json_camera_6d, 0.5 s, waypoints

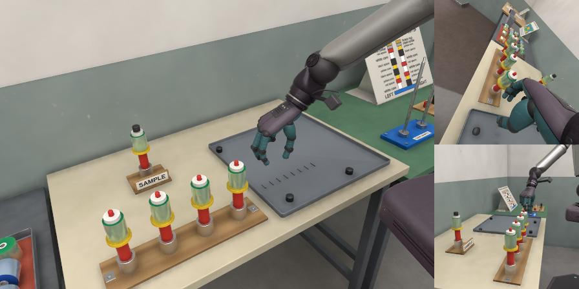R 145 29 795, 7 84 54, -97 19 -17, 40, tips 15 19 125, 24 74 125, 7 74 125, -10 41 65, -22 40 59. Base. Camera 628, -7 -84 -53
{"arm": {"position": [0.145, 0.029, 0.795], "rotation": [0.247, 0.505, -0.827, -0.966, 0.193, -0.171], "gripper": 0.040, "thumb": [0.015, 0.019, 0.125], "index": [0.024, 0.074, 0.125], "middle": [0.007, 0.074, 0.125], "ring": [-0.010, 0.041, 0.065], "little": [-0.022, 0.040, 0.059]}, "base": [0.000, 0.000, 0.000]}

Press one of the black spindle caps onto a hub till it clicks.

{"arm": {"position": [0.199, 0.103, 0.861], "rotation": [0.448, 0.449, -0.773, -0.891, 0.296, -0.344], "gripper": 0.040, "thumb": [0.015, 0.018, 0.125], "index": [0.024, 0.074, 0.125], "middle": [0.007, 0.074, 0.125], "ring": [-0.010, 0.040, 0.066], "little": [-0.021, 0.039, 0.060]}, "base": [0.000, 0.000, 0.000]}
